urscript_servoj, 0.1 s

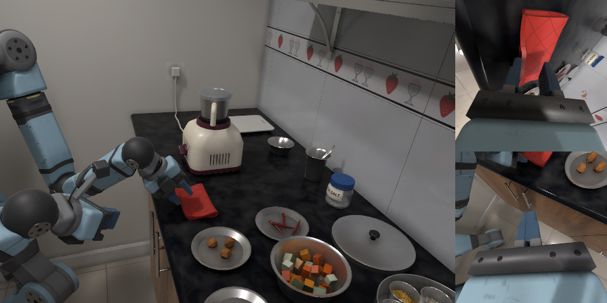R joints 47 14 -54 99 -113 62 -21, 571 89 111, 12 81 -57, 99 -14 0, 0. L joints 18 1 -6 112 -27 -102 130, 593 326 41, 43 44 -79, 54 57 62, 32. Torso joints 267. Camera 982 -308 558, -34 82 -46, 90 42 8
servoj([0.8280, 0.2459, -0.9344, 1.7193, -1.9642, 1.0745, -0.3693]) # right
rq_move(255) # right
servoj([0.3121, 0.0141, -0.1009, 1.9483, -0.4733, -1.7813, 2.2615]) # left
rq_move(167) # left
set_torso([0.267])

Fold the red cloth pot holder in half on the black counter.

servoj([0.8278, 0.2455, -0.9348, 1.7184, -1.9646, 1.0741, -0.3695]) # right
servoj([0.3162, 0.0170, -0.1497, 2.0029, -0.4850, -1.8549, 2.2766]) # left
